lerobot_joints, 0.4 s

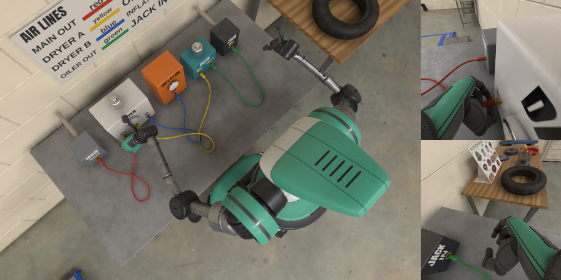R joints 6 53 7 119 28 -94 120, 483 -427 162, 58 24 -78, 0 -96 -29, 13, tips 17 27 106, 17 67 108, 6 43 74, -10 40 66, -21 39 59. L joints 41 26 -30 74 3 -85 125, 637 330 35, 52 -13 -84, 6 -98 19, 1, tips 14 -35 106, 18 -58 108, 7 -44 64, -10 -42 57, -22 -42 51. Torso joints 313. Base. Camera 128 292 1347, 17 -17 -97, -69 -72 1
{"right_j1.pos": 5.8, "right_j2.pos": 52.7, "right_j3.pos": 7.2, "right_j4.pos": 119.3, "right_j5.pos": 27.9, "right_j6.pos": -93.6, "right_j7.pos": 119.5, "right_grip.pos": 13, "right_thumb_x.pos": 17.2, "right_thumb_y.pos": 27.4, "right_thumb_z.pos": 106.4, "right_index_x.pos": 17.2, "right_index_y.pos": 66.9, "right_index_z.pos": 107.8, "right_middle_x.pos": 6.3, "right_middle_y.pos": 43.4, "right_middle_z.pos": 74.0, "right_ring_x.pos": -10.3, "right_ring_y.pos": 40.3, "right_ring_z.pos": 65.7, "right_little_x.pos": -21.3, "right_little_y.pos": 39.3, "right_little_z.pos": 59.4, "left_j1.pos": 41.0, "left_j2.pos": 26.5, "left_j3.pos": -30.4, "left_j4.pos": 74.2, "left_j5.pos": 2.5, "left_j6.pos": -84.6, "left_j7.pos": 124.6, "left_grip.pos": 1, "left_thumb_x.pos": 14.4, "left_thumb_y.pos": -34.8, "left_thumb_z.pos": 106.1, "left_index_x.pos": 18.4, "left_index_y.pos": -57.6, "left_index_z.pos": 108.5, "left_middle_x.pos": 6.6, "left_middle_y.pos": -44.4, "left_middle_z.pos": 64.1, "left_ring_x.pos": -10.2, "left_ring_y.pos": -42.3, "left_ring_z.pos": 56.7, "left_little_x.pos": -22.3, "left_little_y.pos": -41.8, "left_little_z.pos": 51.4, "t1.pos": 313.2, "forward.pos": 0.0, "left.pos": 0.0, "turn_left.pos": 0.0}

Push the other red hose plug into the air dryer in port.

{"right_j1.pos": 5.8, "right_j2.pos": 52.7, "right_j3.pos": 7.3, "right_j4.pos": 119.4, "right_j5.pos": 27.9, "right_j6.pos": -93.6, "right_j7.pos": 119.5, "right_grip.pos": 13, "right_thumb_x.pos": 16.9, "right_thumb_y.pos": 27.0, "right_thumb_z.pos": 106.8, "right_index_x.pos": 16.9, "right_index_y.pos": 67.0, "right_index_z.pos": 107.9, "right_middle_x.pos": 6.3, "right_middle_y.pos": 43.3, "right_middle_z.pos": 74.1, "right_ring_x.pos": -10.3, "right_ring_y.pos": 40.2, "right_ring_z.pos": 65.6, "right_little_x.pos": -20.9, "right_little_y.pos": 39.4, "right_little_z.pos": 59.5, "left_j1.pos": 39.2, "left_j2.pos": 28.3, "left_j3.pos": -29.3, "left_j4.pos": 79.9, "left_j5.pos": 3.2, "left_j6.pos": -87.8, "left_j7.pos": 124.3, "left_grip.pos": 16, "left_thumb_x.pos": 17.4, "left_thumb_y.pos": -25.5, "left_thumb_z.pos": 107.3, "left_index_x.pos": 17.5, "left_index_y.pos": -67.9, "left_index_z.pos": 107.9, "left_middle_x.pos": 6.6, "left_middle_y.pos": -43.8, "left_middle_z.pos": 73.6, "left_ring_x.pos": -9.8, "left_ring_y.pos": -40.3, "left_ring_z.pos": 64.1, "left_little_x.pos": -21.3, "left_little_y.pos": -38.8, "left_little_z.pos": 58.4, "t1.pos": 313.1, "forward.pos": -0.1, "left.pos": 0.0, "turn_left.pos": 0.0}
